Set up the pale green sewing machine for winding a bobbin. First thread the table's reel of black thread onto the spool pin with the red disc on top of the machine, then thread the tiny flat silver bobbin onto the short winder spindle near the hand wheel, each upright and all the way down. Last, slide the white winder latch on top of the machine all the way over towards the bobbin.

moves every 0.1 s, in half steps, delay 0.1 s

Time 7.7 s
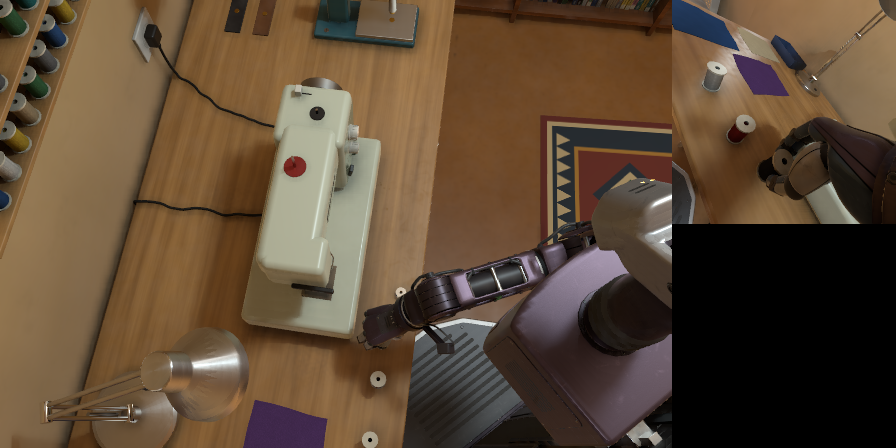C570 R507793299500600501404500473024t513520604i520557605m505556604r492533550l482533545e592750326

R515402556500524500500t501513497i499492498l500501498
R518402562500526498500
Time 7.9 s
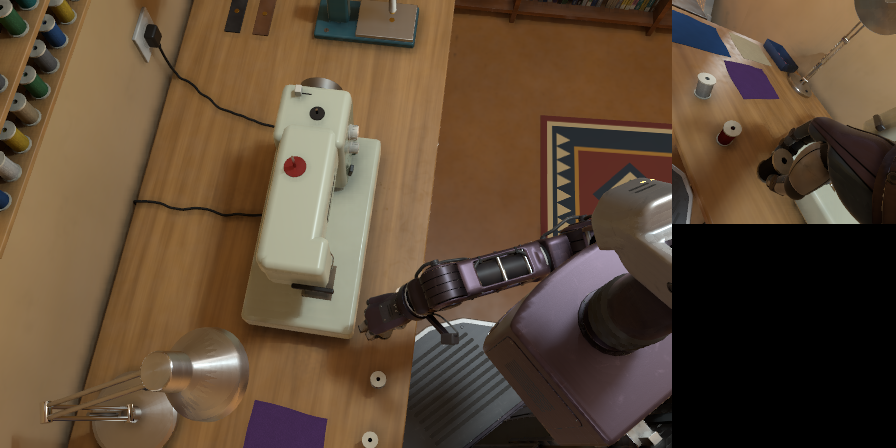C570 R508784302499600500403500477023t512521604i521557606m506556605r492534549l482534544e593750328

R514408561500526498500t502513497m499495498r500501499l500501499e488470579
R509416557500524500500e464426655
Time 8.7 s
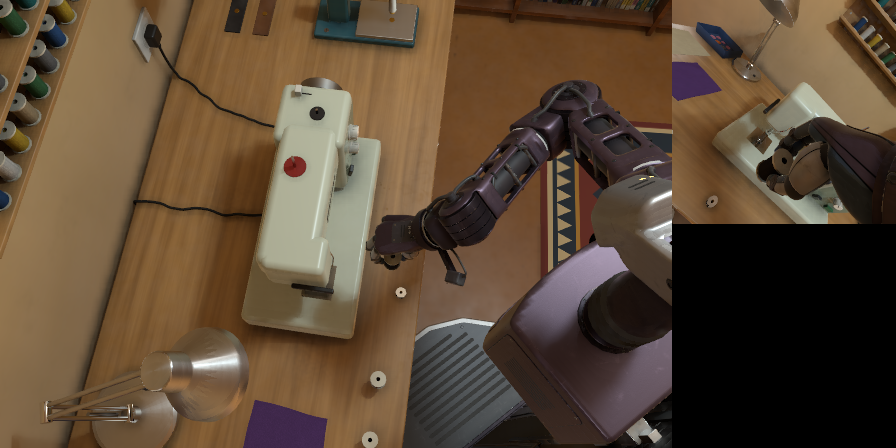C570 R511749327499600501401499511023t512521604i521557606m505555604r491536547l482535543e580714373

R447424573500526500500e465376538
R432434571500528500500e457378523
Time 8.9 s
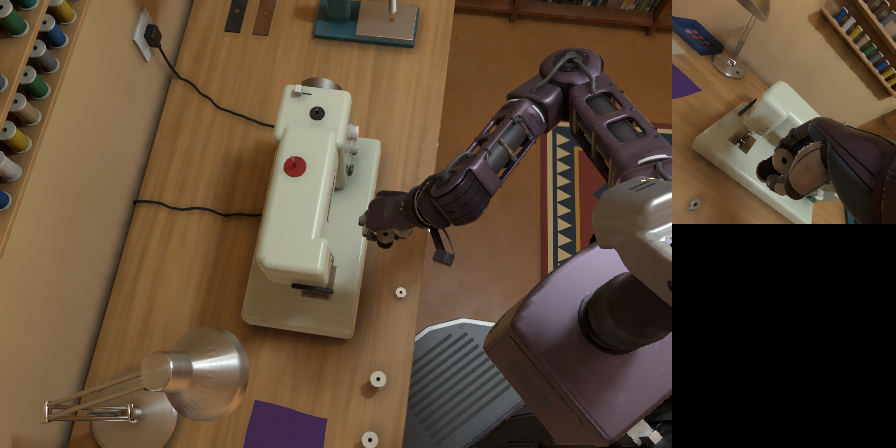C570 R507741334500600500402500520023t512521604i521557606m505555604r491536547l482535543e577702379

R423442567500528500500e453388509
R413448564500528500500e445392496
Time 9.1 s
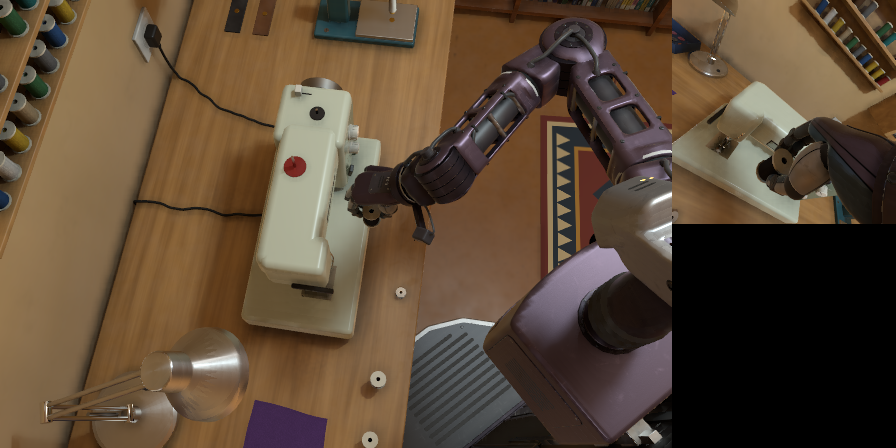C570 R501734342500600500404500529023t512521604i521557606m505555604r491536547l482535543e573690381

R412456560500526500500
R412460558502520500500
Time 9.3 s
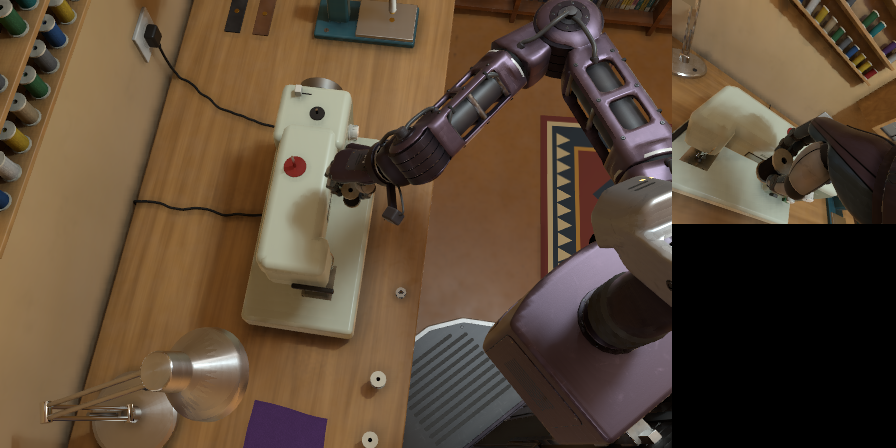C570 R492729348500600500408500538023t512521604i521557606m505555604r491536547l482535543e568679381

R415464554502514502500
R426470546502508502500e456452479
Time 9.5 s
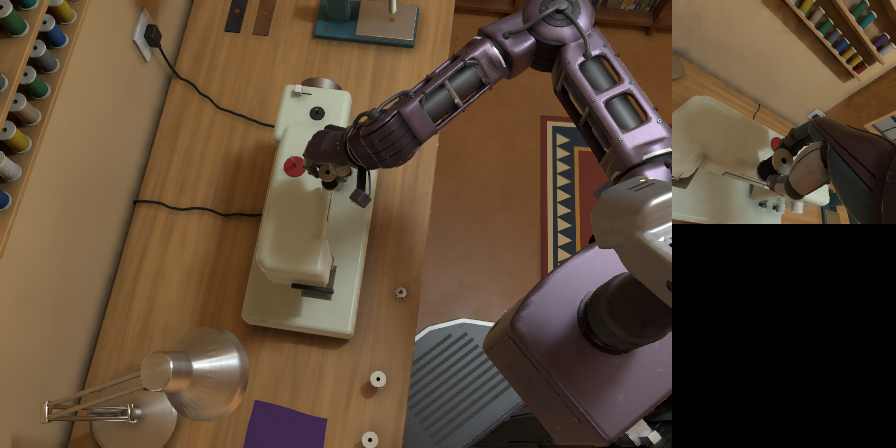C570 R484725355501600500411501546023t512521604i521557606m505555604r491536547l482535543e562675380

R439476538i498491498m500496499e465460481
R458488527e476490488
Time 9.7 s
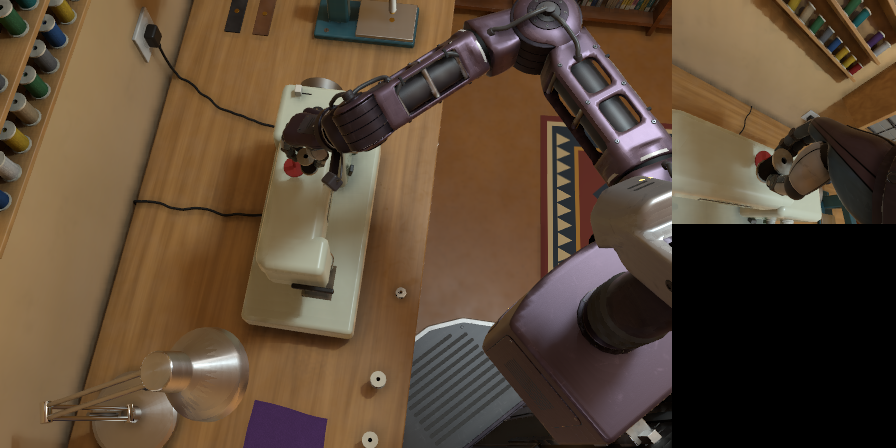C570 R476722360501600500413501549023t512521604i521557606m505555604r491536547l482535543e558672377

R472504516e487518494
R487508508e493514497
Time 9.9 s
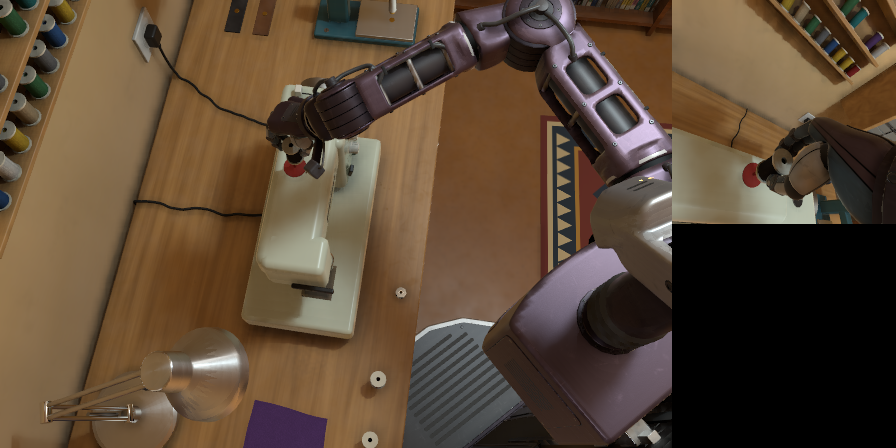C570 R471720363501600500413500549023t512521604i520557606m505555605r491536547l482535543e555670376

Re500510500
hold
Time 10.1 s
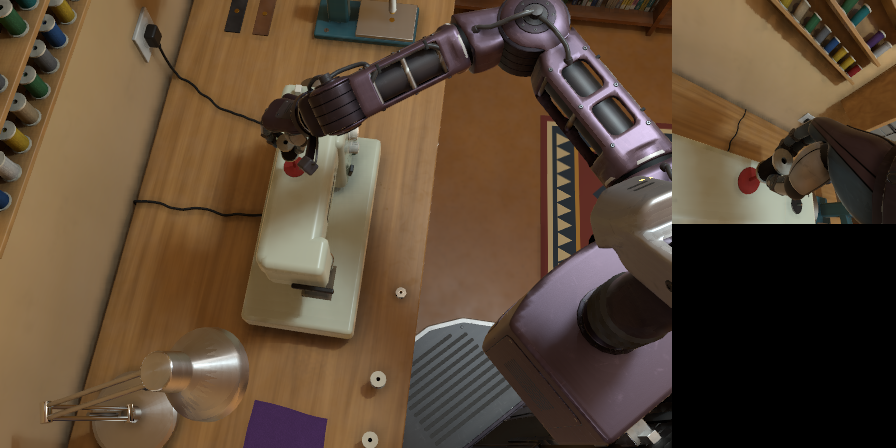C570 R469722364500600500413500549023t512521604i520557606m505555605r491536547l482535543e554671375

hold
hold
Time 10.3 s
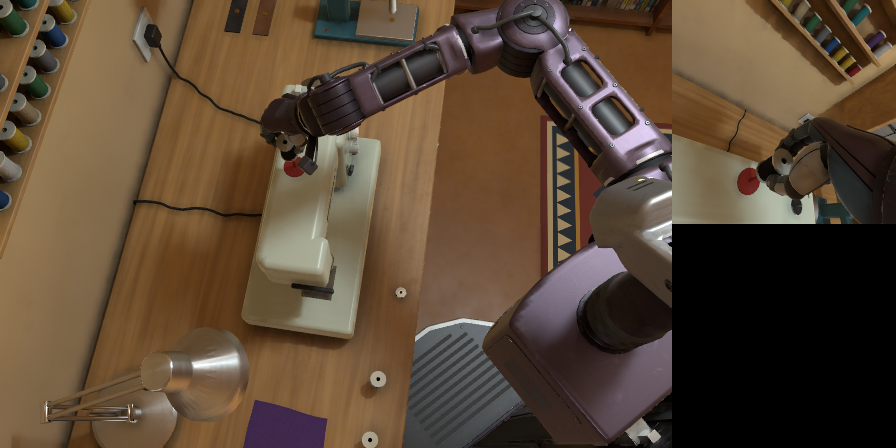C570 R469721364500600501413500549023t512521604i520557606m505555605r491536547l482535543e554672375

R500500498
hold
R502502498
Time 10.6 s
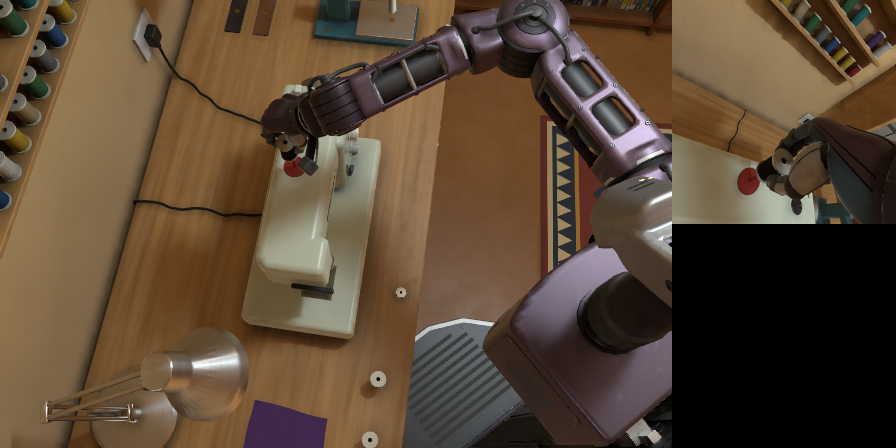C570 R469722365500600501413500549023t512521604i520557606m505555605r491536547l482535543e554672375

R503506495
R504510497
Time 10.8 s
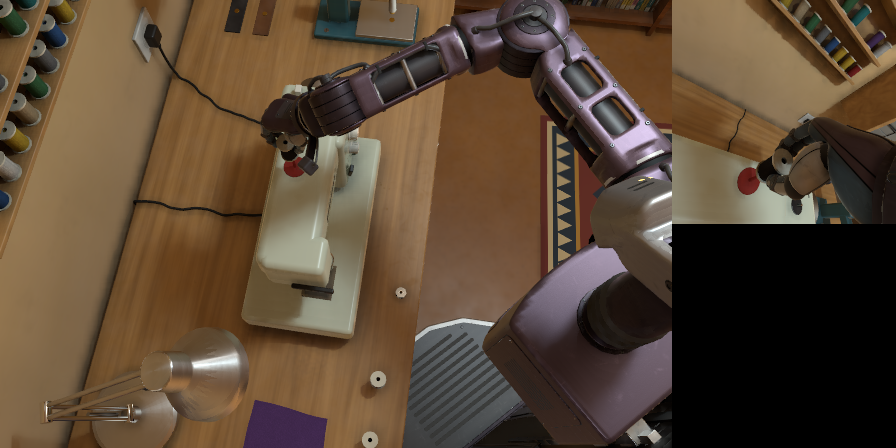C570 R470722365500600501413500549023t512521604i520557606m505555605r491536547l482535543e554672376

R502512498
R500512498
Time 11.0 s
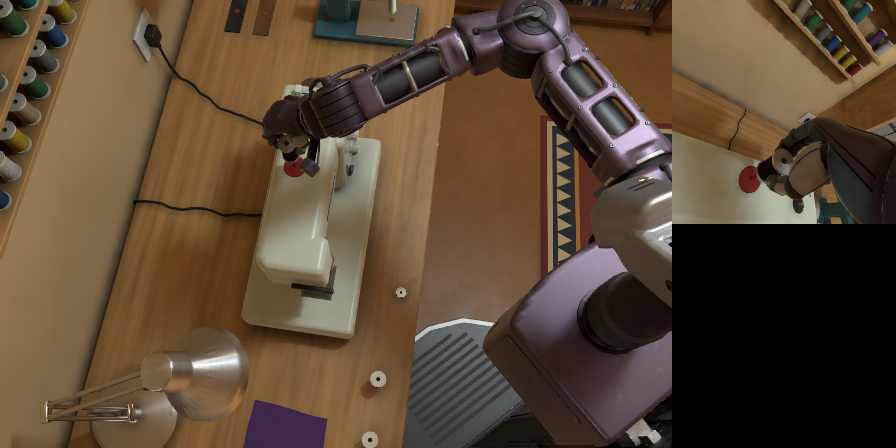C570 R470723365500600501413500549023t512521604i520557606m505555605r491536547l482535543e554672376

R499512496
R499512496
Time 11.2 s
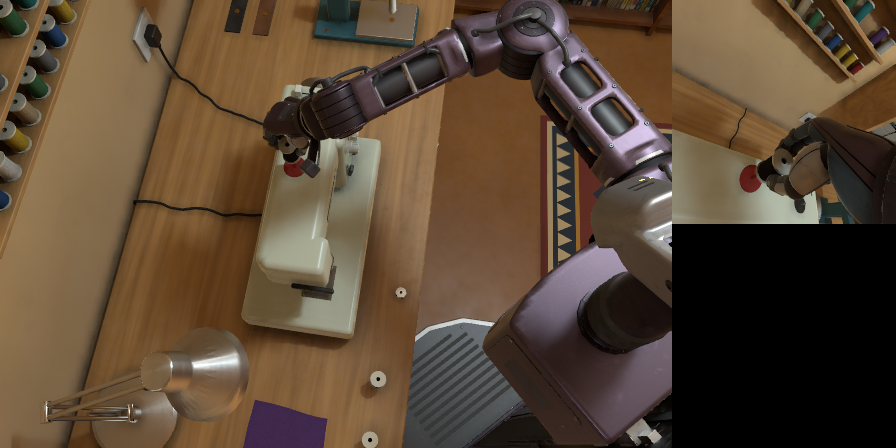C570 R470724365500600501413500549023t512521604i520557606m505555605r491536547l482535543e554673376

R499512496
R499510496
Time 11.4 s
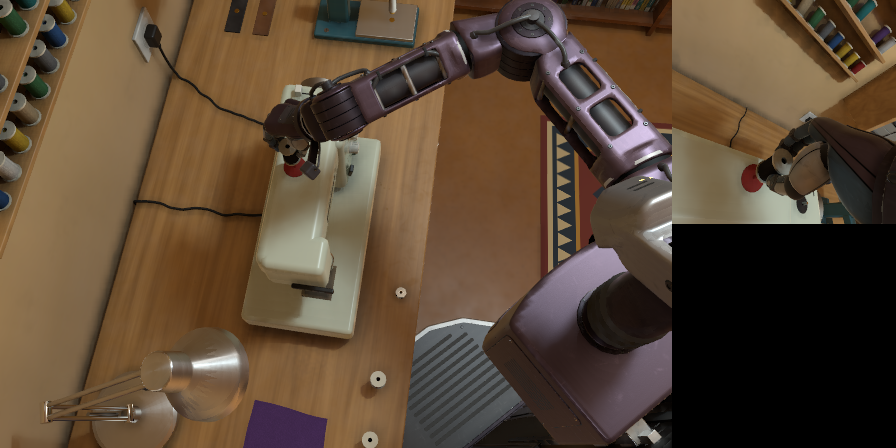C570 R470726364500600501413500549023t512521604i520557606m505555605r491536547l482535543e554674376

R500510498
R500512498
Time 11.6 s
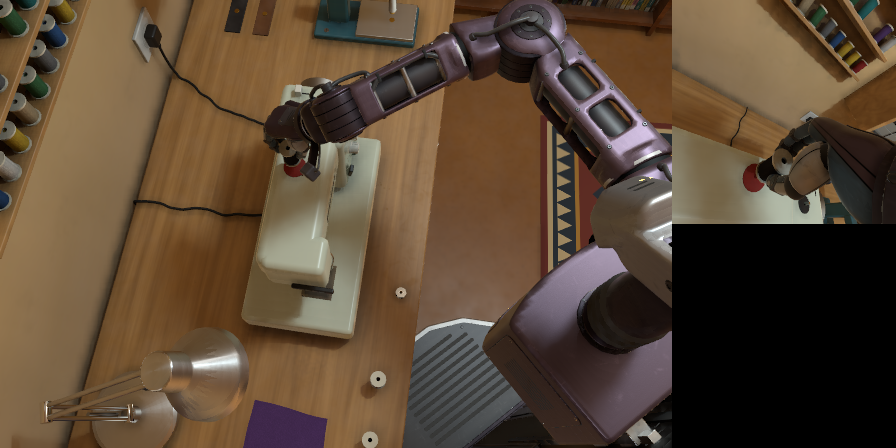C570 R470727364500600501413500549023t512521604i520557606m505555605r491536547l482535543e554675376

R500512498i498490497m501497499
R499512496
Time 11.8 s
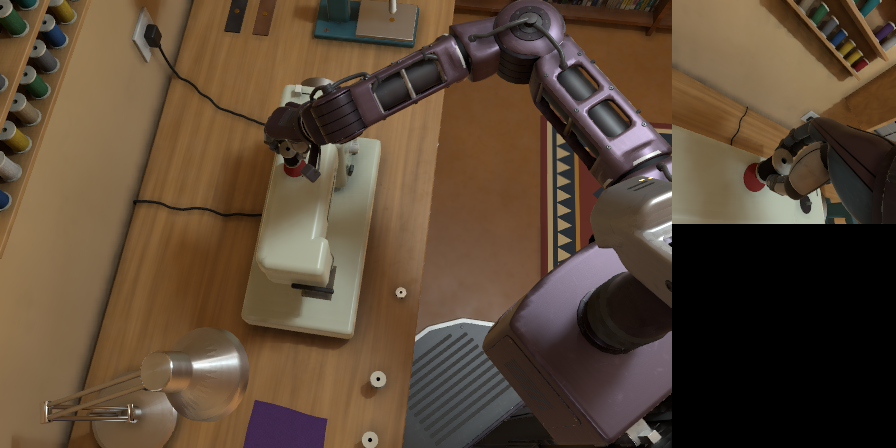C570 R470728365500600501413500549023t512521604i520557606m505555605r491536547l482535543e554676376

R501512496
R502512498
